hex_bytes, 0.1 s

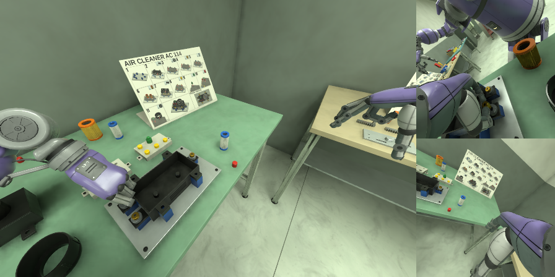R 350 215 252, 0 100 -1, -43 1 90, 96, tips 15 -12 123, 23 106 124, 6 106 125, -10 41 66. L -208 351 174, 8 99 13, -92 2 39, 4, tips 17 -33 106, 18 -60 108, 7 -44 67, -10 -42 59. Base. Head 0 41. Camera 1267, 0 66 75, 100 0 0

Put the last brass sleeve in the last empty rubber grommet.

8008008008008008000008008008008008008008008008008008008007FC8058017EF808802FCA800800800800800800800800800800800800800800800800800
